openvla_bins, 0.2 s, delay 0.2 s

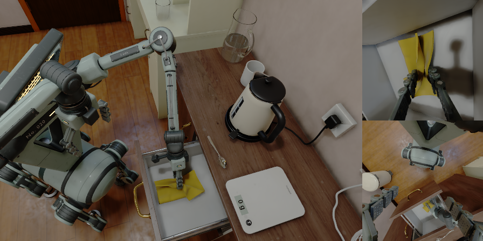R -255 45 661, -7 53 84, 47 -73 50, 116. L -13 257 962, 4 81 58, -29 -54 79, 28. Camera 1563, 7 -54 -84

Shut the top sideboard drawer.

128 128 128 128 128 128 255 127 121 123 128 128 128 62
